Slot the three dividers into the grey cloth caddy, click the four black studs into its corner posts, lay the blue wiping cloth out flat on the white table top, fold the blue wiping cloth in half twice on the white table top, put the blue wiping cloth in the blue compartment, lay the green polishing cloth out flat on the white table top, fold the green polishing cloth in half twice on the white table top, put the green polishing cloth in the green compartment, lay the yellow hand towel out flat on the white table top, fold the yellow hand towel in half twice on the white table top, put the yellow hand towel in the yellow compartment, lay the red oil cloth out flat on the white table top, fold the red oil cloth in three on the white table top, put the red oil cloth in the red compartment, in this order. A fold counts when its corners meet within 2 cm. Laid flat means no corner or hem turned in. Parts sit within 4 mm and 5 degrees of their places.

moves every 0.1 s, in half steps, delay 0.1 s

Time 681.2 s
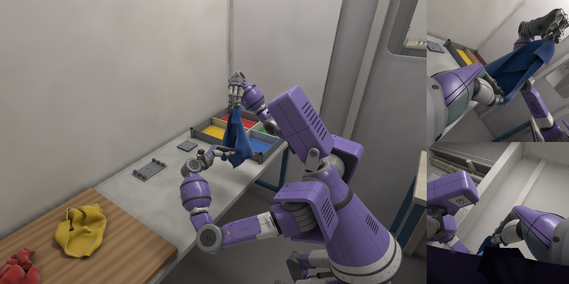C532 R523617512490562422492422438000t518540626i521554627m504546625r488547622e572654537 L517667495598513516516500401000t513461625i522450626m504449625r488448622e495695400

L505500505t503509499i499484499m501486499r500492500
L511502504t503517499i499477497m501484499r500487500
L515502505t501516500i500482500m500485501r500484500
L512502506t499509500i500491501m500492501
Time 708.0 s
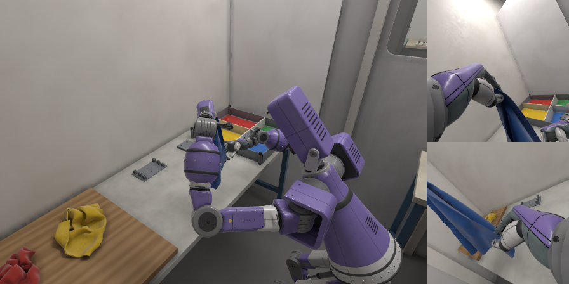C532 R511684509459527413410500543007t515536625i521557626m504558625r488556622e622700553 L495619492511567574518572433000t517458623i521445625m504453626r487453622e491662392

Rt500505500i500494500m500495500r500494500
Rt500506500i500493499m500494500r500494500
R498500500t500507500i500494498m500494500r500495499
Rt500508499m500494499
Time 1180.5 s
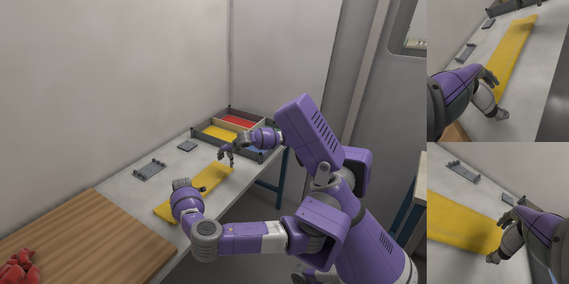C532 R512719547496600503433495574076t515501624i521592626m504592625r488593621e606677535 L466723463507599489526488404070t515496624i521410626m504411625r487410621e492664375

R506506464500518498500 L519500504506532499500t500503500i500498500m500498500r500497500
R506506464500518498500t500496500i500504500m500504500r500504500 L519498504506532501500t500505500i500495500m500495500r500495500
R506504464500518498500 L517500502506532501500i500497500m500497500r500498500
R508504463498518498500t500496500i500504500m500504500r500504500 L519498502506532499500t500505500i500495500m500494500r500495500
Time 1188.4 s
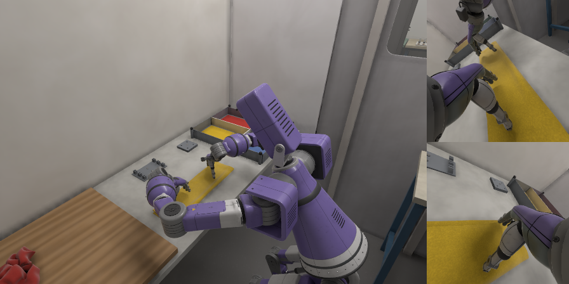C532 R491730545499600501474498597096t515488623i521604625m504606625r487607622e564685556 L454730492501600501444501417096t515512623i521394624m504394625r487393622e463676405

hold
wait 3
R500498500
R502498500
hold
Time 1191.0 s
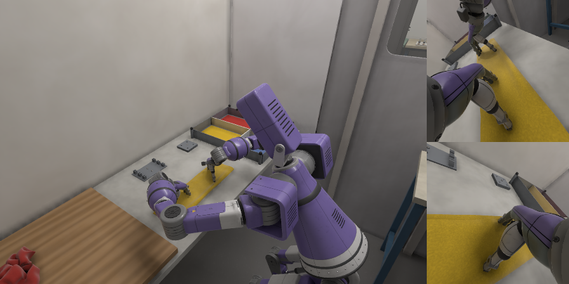C532 R491736544499600502474498597096t515488623i521604625m504606625r487607622e565688555 L454736492501600501444501417096t515512623i521394624m504394625r487393622e464679405

R489502507500488500500t500501500i500502499e503488503 L509502494500490500500
R482502510500484500500 L516500490500484500500t500499500
R478502511498480500500i500501500m501500500 L520500487500480500500
R476502512498478500500t500502500i500501500 L520502487500478500500e503486467
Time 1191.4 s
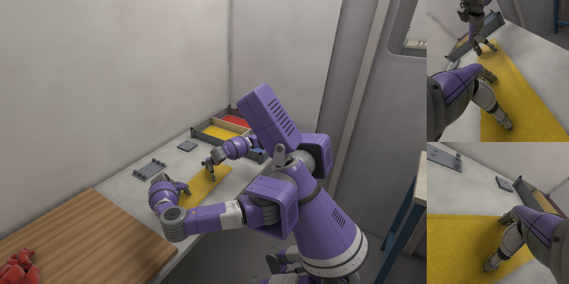C532 R489736546500600502467498594096t515488622i521605624m504606625r487607622e565686556 L456736490500600501451501413096t515513623i521394624m504393625r487393622e464678402

R474500512500478500500t500503500 L520502487500478500500
R474502510500476500500t500504501 L520500489500478500500t501502499
R475502510500476500500 L520502489500478500500t501504498m500501500
R477500509500478502500 L522502489500478500500t501505498
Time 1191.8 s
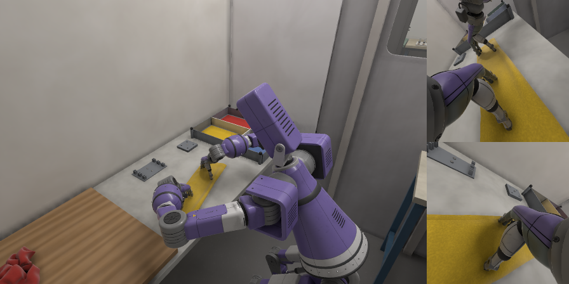C532 R484737548500600501452499587096t515490622i521605624m504606625r487607622e565685556 L460736488500600501466501406096t515512622i521394624m504393625r487393622e465675395

R477500507498478502500 L525502490500478500500
R475502506498478500500 L525502492498478498500t500501499
R472502504500478500500t501501500 L525500494498478498500t500498501m500501500
R469502501500476500500 L525502494500476500500t500496502
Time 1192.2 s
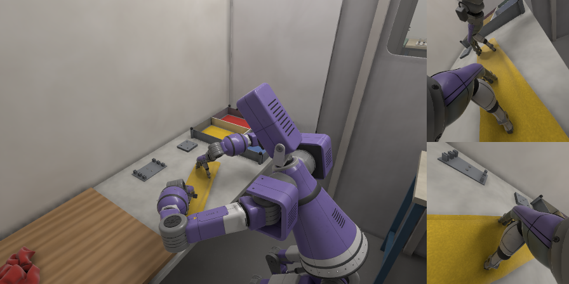C532 R478736549499600501438499578096t515491623i521605624m504606625r487607622e565685556 L465736486500600501483501402096t515517620i521394624m504393625r487393622e466674390

R471502498500476500500 L526502496500476500500i500501500
R473500498500478502500 L526502496500478500500
R473500498498478502500i500502499e492492500 L524502497500478500500t500498501m500501501
R472500496498476500500 L524502499500476498500i499500500e500498500
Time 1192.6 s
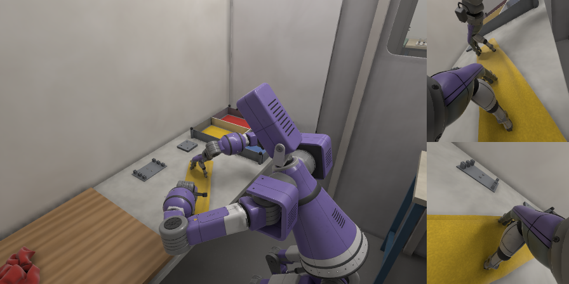C532 R472736549499600501425499566096t516491623i521605624m504606625r487607622e564685556 L471736485499600501500501400096t515513622i521394624m504394625r487393622e467673387

R476502493500478500500i500501499 L524502499500478498500
R481502496500482500500m500500501 L520502500500484500500
R489504498500488500500t500498500 L514502499498488500500t501499500
Li501500500
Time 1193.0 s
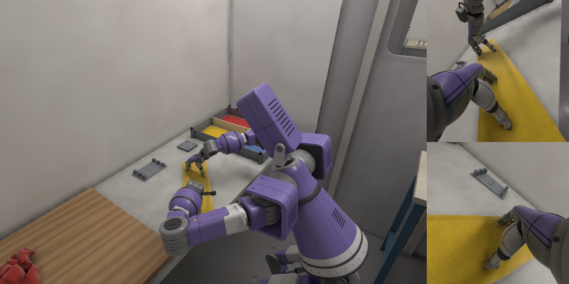C532 R467736548499600501415499553096t516491623i521603625m504606625r487607622e562683555 L476736484499600502516502401096t514512623i521394624m504393626r487393622e467674387

Ri500505499m499500500
R500502500 Lt501500499
Ri501504498m500501499 Lt501502499
Rt500501500i500501500 Lt500504498m501502500
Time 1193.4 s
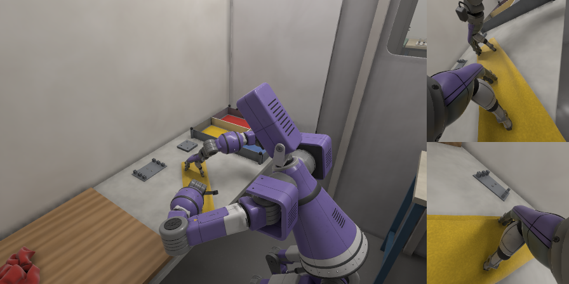C532 R466736548499600501414499551096t516490623i521606624m504606626r487607622e561683555 L477736484499600501518501402096t515512622i521394624m504393626r487393622e467674387

Rt500502500
Rt500502500i500499501
Rt500502500 Lt500499502
Lt500497502
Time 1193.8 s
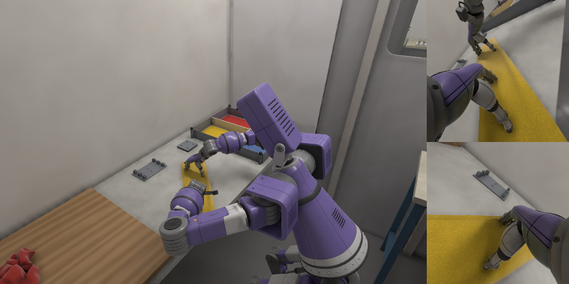C532 R467736548499600501414499551096t516491623i521607624m504607625r487607622e561683555 L477736484499600501518501402096t515515621i521394624m504394625r487393622e467674387

Lt500497502
hold
Lt500498501
hold
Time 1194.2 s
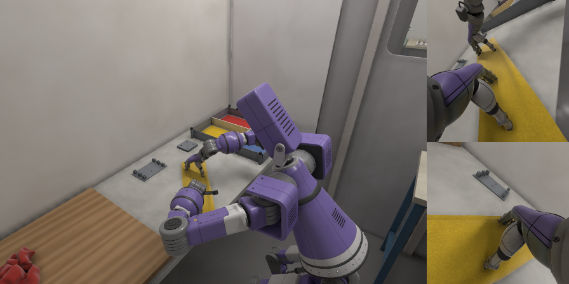C532 R467736548499600501414499551096t516491623i521605624m504607625r487607622e561683555 L477736484499600501518501402096t515513623i521394624m504394625r487393622e467674387

Rm500500501
Lm500501500
hold
hold
Lt500498500
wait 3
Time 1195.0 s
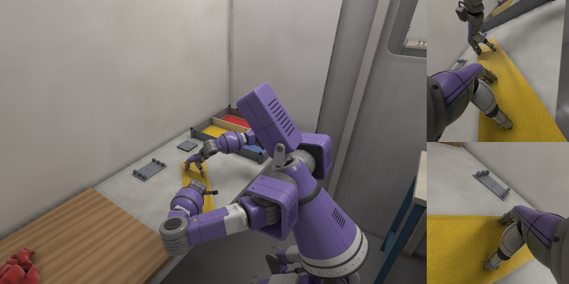C532 R467736548499600501414499551096t516491623i521605624m504607626r487607622e561683555 L477736484499600501518501402096t515512623i521394624m504394625r487393622e467674387

Rm500499499 Lt500499501
hold
hold
Lm500501501
Lt500500499
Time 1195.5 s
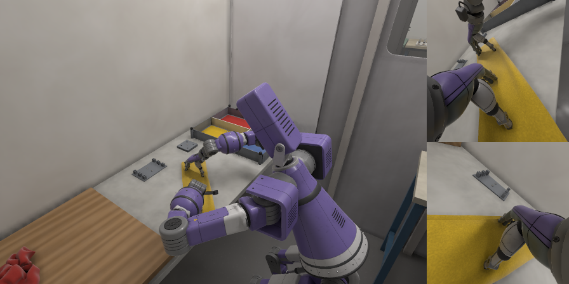C532 R467736548499600501414499551096t516491623i521605624m504606625r487607622e561683555 L477736484499600501518501402096t515511623i521394624m504394625r487393622e467674387

R498502498500498500500 L502502502500498500500t500501500
R491502498500494500500 L507500503500494500500
R487502495500490500500m500500501 L511500504500490500500
R480502492500484500500 L517502504500484500500
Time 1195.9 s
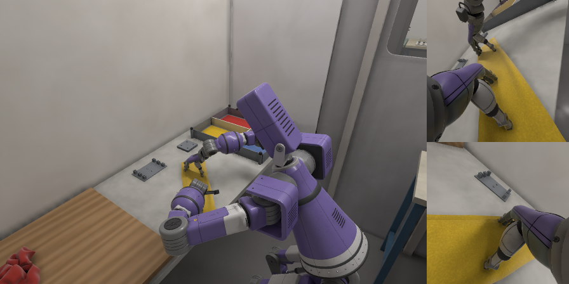C532 R465736548499600501413499549096t515491623i521605624m504606625r487607622e561683555 L478736484499600501521501402096t515513623i521394624m504394626r487393622e467674388

R475502491500480500500i500502499 L522502505500480500500
R475502491500478500500 L524502505500478500500
R475504491500478500500 L522502505500478498500
R477502491498478500500 L520502506500480500500t501499500m500500499
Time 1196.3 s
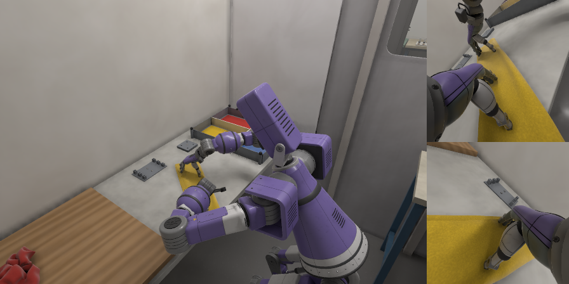C532 R460736546499600501406499535096t515491623i521604625m504606626r487607622e558683553 L482736485499600501536501407096t515513623i521394624m504394626r487393622e466677391

R477500489498478500500 L520502508500480500500
R477502489500480500500i500504499m501501500 L519502510500480500500t501499500
R475502489500480500500 L519502512500480500500t501499500e492508539
R475502489500480500500i500504498 L517502513500480500500t501498500
